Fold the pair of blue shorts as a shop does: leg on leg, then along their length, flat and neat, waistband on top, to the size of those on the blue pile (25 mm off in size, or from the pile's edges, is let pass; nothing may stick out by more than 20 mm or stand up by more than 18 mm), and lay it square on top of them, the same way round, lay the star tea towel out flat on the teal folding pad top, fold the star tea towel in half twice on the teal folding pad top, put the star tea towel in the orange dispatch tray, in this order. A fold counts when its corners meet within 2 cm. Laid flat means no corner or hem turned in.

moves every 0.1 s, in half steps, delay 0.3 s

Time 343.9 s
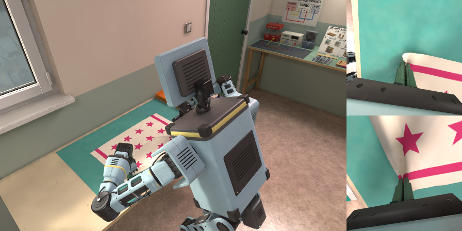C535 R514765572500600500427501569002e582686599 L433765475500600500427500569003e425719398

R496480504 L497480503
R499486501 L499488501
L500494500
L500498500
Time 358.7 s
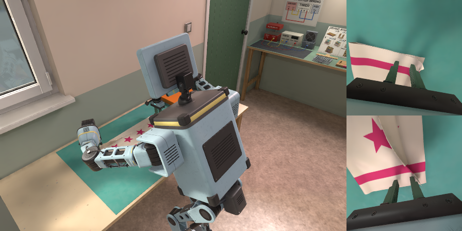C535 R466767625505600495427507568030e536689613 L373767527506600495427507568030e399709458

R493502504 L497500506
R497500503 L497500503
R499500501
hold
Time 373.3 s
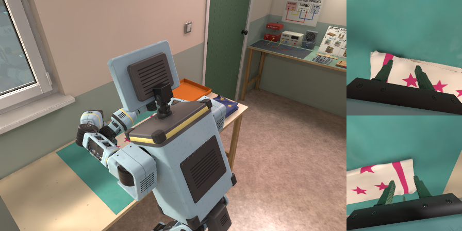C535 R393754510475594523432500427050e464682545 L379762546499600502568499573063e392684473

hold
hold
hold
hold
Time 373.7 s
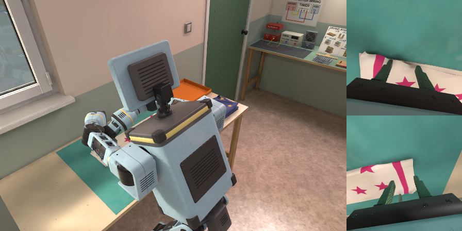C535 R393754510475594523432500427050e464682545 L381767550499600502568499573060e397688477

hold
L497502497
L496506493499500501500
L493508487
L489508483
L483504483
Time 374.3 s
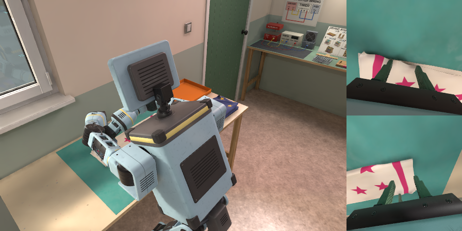C535 R394754510475594523432500427050e464681545 L381767550499600502568499573060e396688477

L481502482
L481500479
L479498476e479486482
L479498479
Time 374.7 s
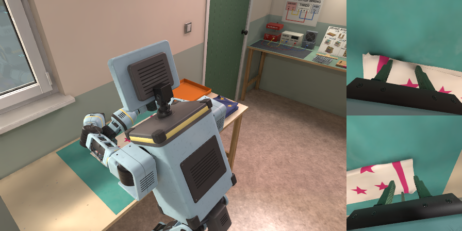C535 R393754510475594523432500427050e464681545 L379768547498600501568500573060e394688474

L483500480
L484500482
L481502479
L483502478
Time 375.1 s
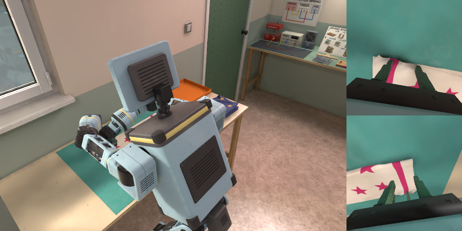C535 R394754510475594523432500427050e464682545 L375768542498600501568500573060e390686470

L483500480
L486500486
L489498492
L496500496
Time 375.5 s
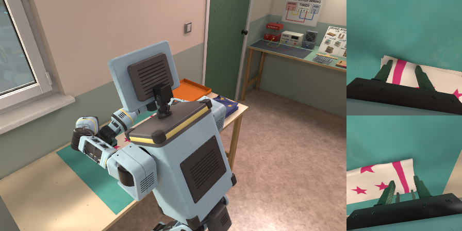C535 R393754510475594523432500427050e464682545 L371768538498600501568500573060e386686466

L499500499
hold
hold
L501496499499502499497
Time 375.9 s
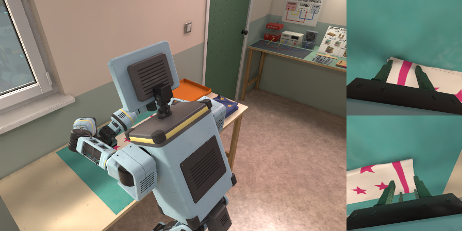C535 R393754510475594523432500427050e464682545 L369768535498600501568500573060e385685464

L503492494
L504484490499500499496
L507480484
L513482479500500497500e487474482
L518488476500500497497
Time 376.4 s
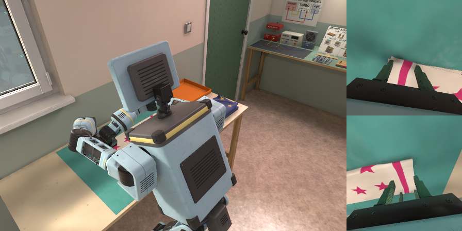C535 R393754510475594523432500427050e464682545 L369767535499600501569500573057e385685464

L513492482
L507496487
L503496494
hold
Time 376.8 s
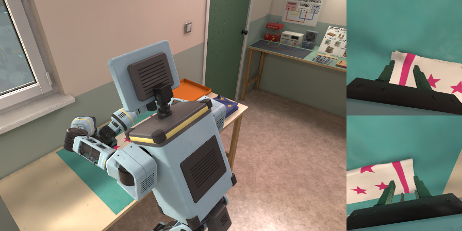C535 R393754510475594523432500427050e464681545 L371764531500600501569500573050e382680460

hold
hold
R500506500
R500512500500500500504 L500502500499500501504
R501524499 L499504501
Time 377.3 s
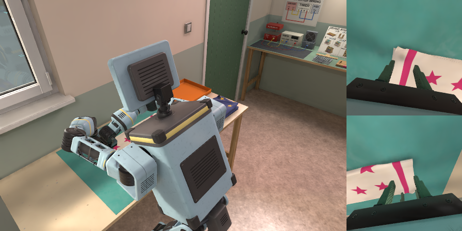C535 R394754510475594523432500427050e464682545 L372763529500600500568500573050e381679458

R501532499 L500506503
R501534499500502500500 L500506503
R501532499 L500506500
R501530499 L500510500
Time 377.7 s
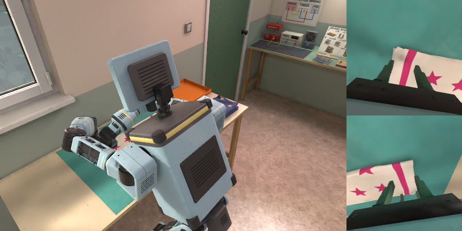C535 R394757510475594523432500427054e464683545 L372763529500600500568500573054e381679459

R500530497500500500503 L500516500
R500522500500500500503 L500516500500500500503
R500514500500500500503 L500512500
R500506500500500500497 L500508500500500500496
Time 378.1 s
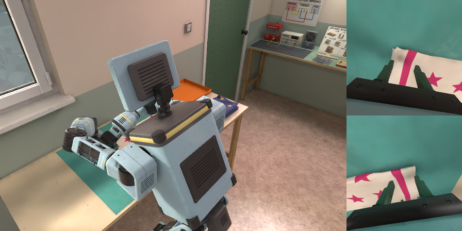C535 R394764509475594524431500427054e463687544 L373765530500600500568500573054e382680459

hold
L501500499500500500497
hold
L500500500
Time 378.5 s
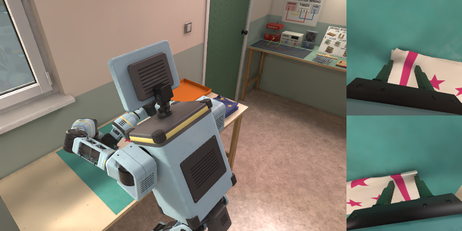C535 R394767509475594524431500427054e463689543 L373768530500600500568500573055e382682460

hold
hold
R500500500500500500504
hold
R500500500500500500497
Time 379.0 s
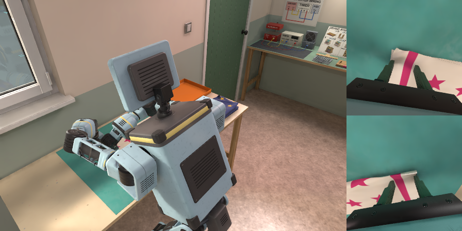C535 R394767509475594524431500427051e463689543 L373768530500600500568500573052e382682460

R499504501 L500504500
R499506501 L500508500
R499508501 L500510500
R497508503 L500508500
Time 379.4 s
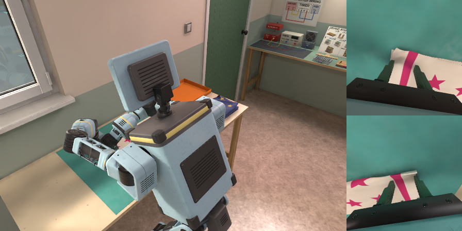C535 R394767509475594524431500427051e463689543 L373768530500600500568500573052e382682460

L500510500
R500508503
hold
hold
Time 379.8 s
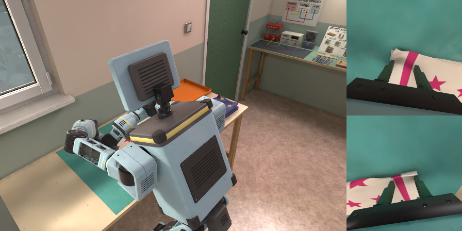C535 R394768509475594523431500427051e463690543 L373769530500600500568501573052e382683460

hold
hold
L500508500
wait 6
L500510500
hold
hold
R499510504 L500508500
R499510504500500500496 L500508500499500499496
R501508504 L501510501
L503510503
R503508506501500499496 L503510503500500500496
L503510503
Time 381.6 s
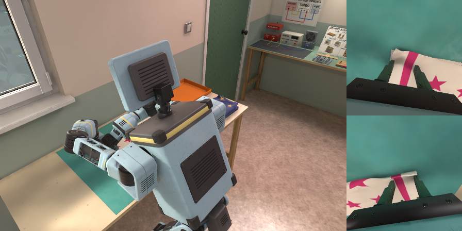C535 R394768509474594523431499427048e463690543 L373769530500600499568501573049e382683460

R503510506500500497496 L503508503500500500496
R504510507 L504508504
R504508507501500499496 L503510503499500499496
R504510507 L503510503
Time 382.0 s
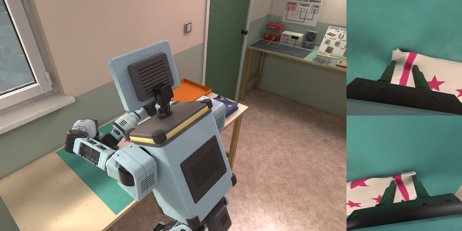C535 R394768510474594523431499427041e463690543 L373769530499600500568501573042e382683460

R504510507501500499496 L503510503500500500496
R504510507 L504508504
R504510507500502497496 L504508504501500499496
R506510508 L504510504
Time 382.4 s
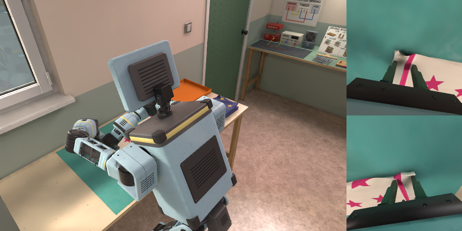C535 R394768510474594523432499427034e464690544 L374769531500600499568501573035e383683461

R506510508500500497496 L503510503499500499496
L504510504
R504510507501500499496 L504508504500500500496
R504510507
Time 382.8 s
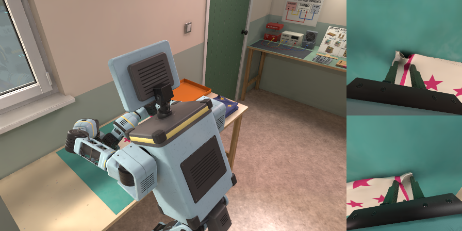C535 R395768511474594523431499427028e464689545 L374769531500600500568500573029e383683461

R504510507501500499496 L503510503501500499496
R504510507
R506510506500500497496 L503510503499500499496
R506510506 L504510504
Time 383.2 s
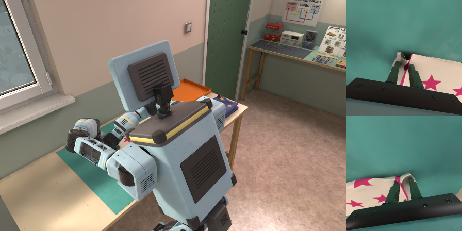C535 R395768511474594523431499427022e464689546 L375769532499600500568501573022e383683462

R503510506500500497496 L503508503500500500496
hold
R503510503501502499496 L500510500501500499497
hold
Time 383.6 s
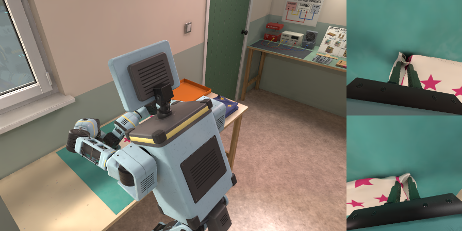C535 R396768512474594523432499427017e465689546 L375769532499600499568501573016e384684462

R503510503500500497500
hold
hold
R501510504501500499496 L501510501499500499496
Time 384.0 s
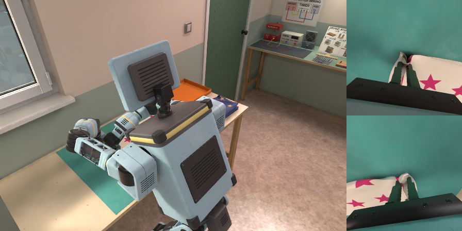C535 R396768512474594523431499428016e465689546 L375769532500600500568500573014e383684462

hold
R503510503500500497505 L501510501500500500497
hold
R501510504500500497505 L500510500500500500497
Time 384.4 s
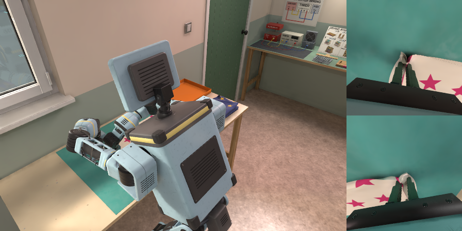C535 R396768512474594523431499427015e465689546 L375769532500600499568501573011e383684462

hold
hold
hold
R501510501500500500505
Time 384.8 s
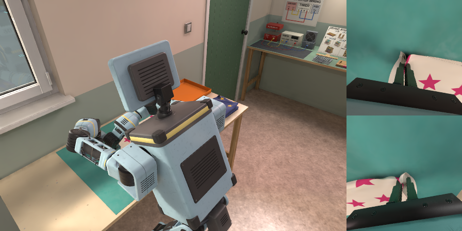C535 R396768512475594523431499427013e465689546 L375769532499600500568501573005e384684462

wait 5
R504504504500500497500 L499504501
R506496506 L500496503
R506482506 L500482503
R507468504501500499497 L500468503501502499500
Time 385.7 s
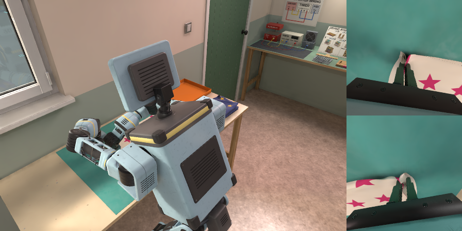C535 R396768512474594523431499427012e465689546 L375769532499600500568501573005e384684462

R510460507501500499500 L504460504
R510462510501500499497 L509462508
R511466514 L511466514
R511468514 L514468517
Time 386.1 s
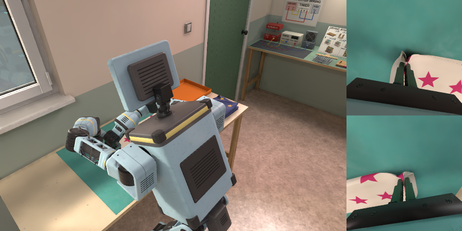C535 R397764513475594523431500427003e465686548 L375765533500600500569500573005e383682462

R513470515499500499505 L514470514
R514472514 L514470514
R516474515 L519472518e513482515
R519474518 L521474521
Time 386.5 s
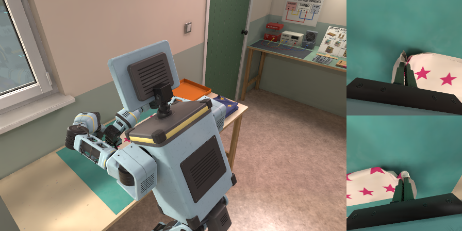C535 R399756516475594524431501427002e468681552 L378757535500600500569500573005e384678462

R521476521 L521478524
R523478522 L520480525
R523478525 L520478522
R521478524 L519476521
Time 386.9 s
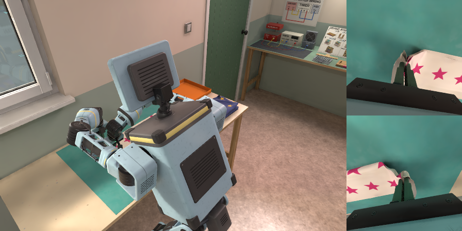C535 R403750519476594523432501427002e471677556 L381751539500600500569500573005e386675465

R517482517 L516480518
R510490510 L510488513
R504496504 L504496507
L501500501
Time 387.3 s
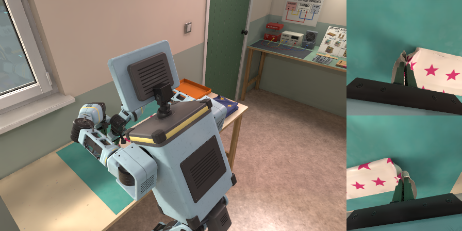C535 R407745524476594523431501427002e476673562 L386746544500600500569500573004e390673469

hold
hold
hold
hold
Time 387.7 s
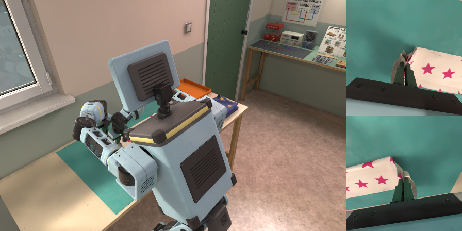C535 R409744526476594523431501427002e477672563 L387745546500600500569500573004e391673471

B500498500
B500494500
B500490500
B500486500
B500482500
B500478501
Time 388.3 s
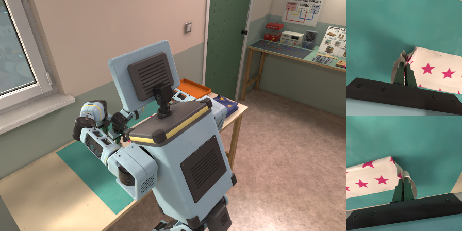C535 R409744526476594524431501427002e478672564 L387745546500600500569500573004e392673471

B500475501
B500473500
B500471500
B500468500
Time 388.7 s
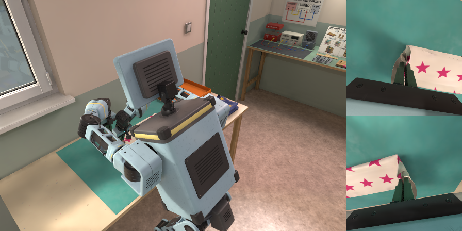C535 R414744532476594523431501427002e483672569 L393745552500600500569500573004e396673477

B500466501
B500464501
B500462501
B500461500
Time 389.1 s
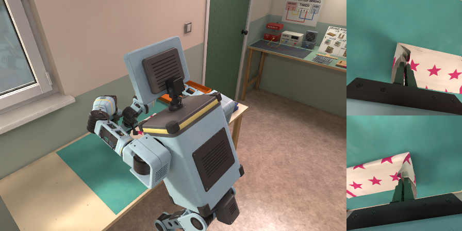C535 R423744541476594523432501427002e491672578 L401745561500600500569500573004e405673486

B500461500
B500461500
B500462501
B500462501
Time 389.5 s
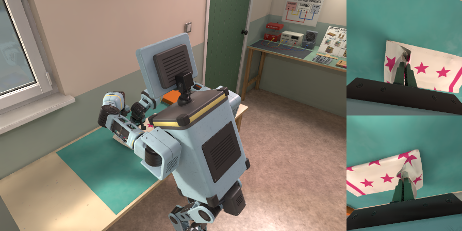C535 R434744552476594523432501427002e502672590 L412745572500600500569500573004e416673497

B500463501
B500464500
B500466500
B500468500
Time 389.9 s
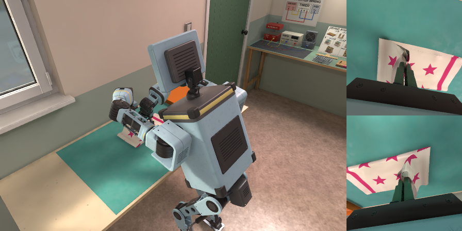C535 R445744564476594523432501427002e513672602 L423745584500600500568500573004e427673509

B500471501
B500473501
B500476500
B500480500
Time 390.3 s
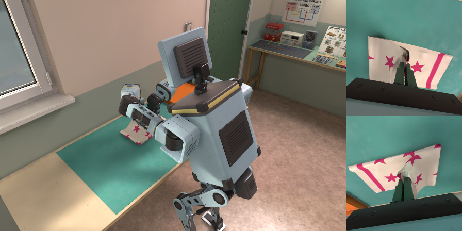C535 R455744575476594523432501427002e523672613 L433745595500600500568500573004e437673520

B500483500
B500487500
B500491500
B500495500
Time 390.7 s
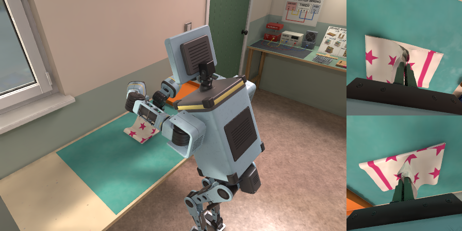C535 R462744583476594523432500427002e530672621 L440745603500600500568500573004e444673528

hold
hold
R501504501 L501504501
R506508506 L506506506
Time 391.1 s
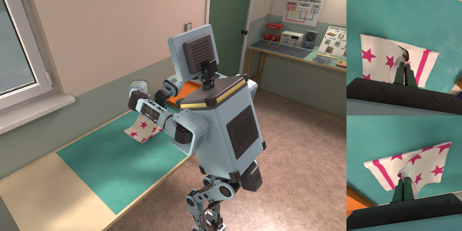C535 R465744586476594523432501427002e533672624 L443745606500600500568500573005e447673531

R511512511 L513512513
R516514515 L516516518
R517518517 L517518520
R514520517 L517518520
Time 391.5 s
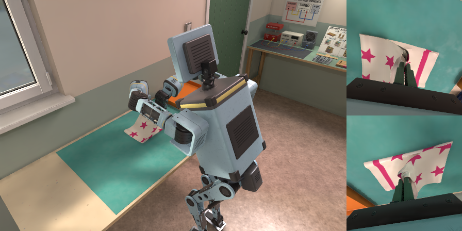C535 R465745586476594523432501427002e533673624 L443745606500600500568500573005e448674531

R514518517 L516520518
R516516515500500503500 L514518520
R516516515 L516518518
R516518515 L520520517
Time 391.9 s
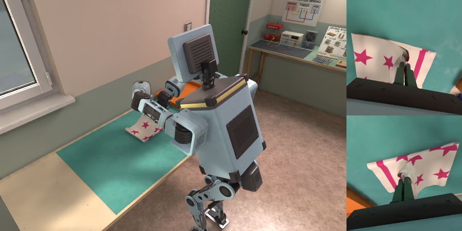C535 R468748590476594523432501427002e536674628 L447749610500600500568500573004e451677535

R517520517 L517522517
R516520515 L514522517
R516520515 L513522515
R517520517 L514522517
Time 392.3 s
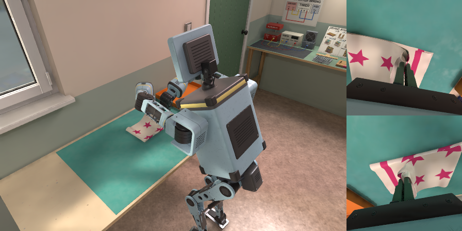C535 R472752593475594523432500427002e539676631 L450753614500600500568500573004e455681539

R516524515 L514524514
R513524513 L513522513
R509520508 L509518508
R506514506 L506514506
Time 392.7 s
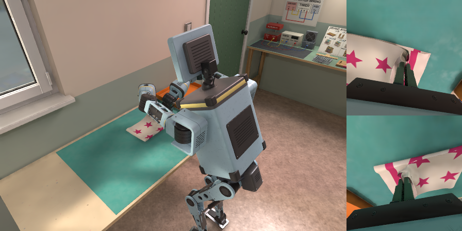C535 R475756597475594523432500427002e542678634 L453758618500600500568500573004e460685543

hold
hold
hold
hold
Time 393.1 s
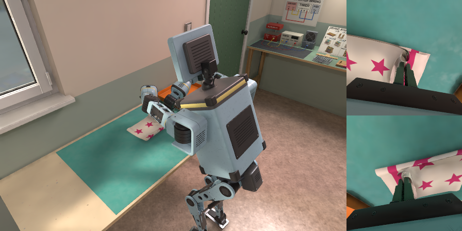C535 R477761599475594523432500427002e544681635 L455762620500600500568500573004e463689545

R501498501500502500514 L503498500500500500515
R506496503500502500511 L503498500500502500510
L503498500
R500498500501500499526 L501498499500500500521
R496496499503500497500 L499496499503500497500e491488494
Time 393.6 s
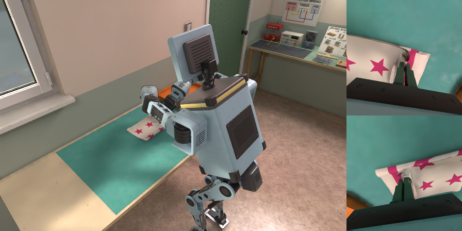C535 R477761599475594523432500427004e544681635 L456762620500600500568500573007e463689545

R494494497504500496500 L496494499507500496500
R496494499
R499496499503500497520 L499496499503500497520
R500486500506500494500 L500486500504500496500
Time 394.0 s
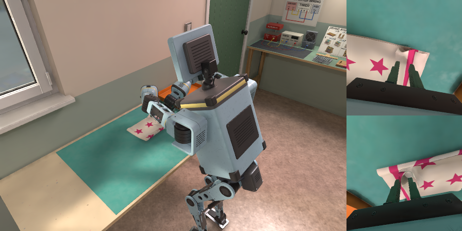C535 R478760599476594524431501427029e544680635 L456762620501600501569499573033e462688545

R499476499507500493500 L499476499507500493500
R499480499506500494500 L497480497
R500494497
hold
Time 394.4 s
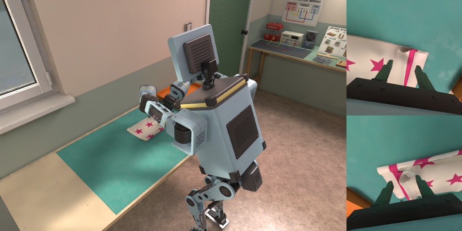C535 R477758599479594527431505427060e541679633 L456760620503600504569494573060e459686543

hold
hold
hold
R496500499500500500496 L497500497500500500496
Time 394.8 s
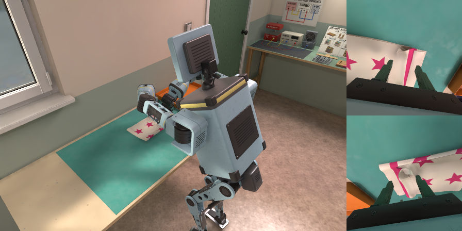C535 R477756599481594530432509428060e540677632 L455757619506600507568491572060e457684541

R491500497 L493500496
R484500493500500500496 L486498492501500499496
R480500489500500500496 L484498487501498499496
R479500487 L480500486503498500500
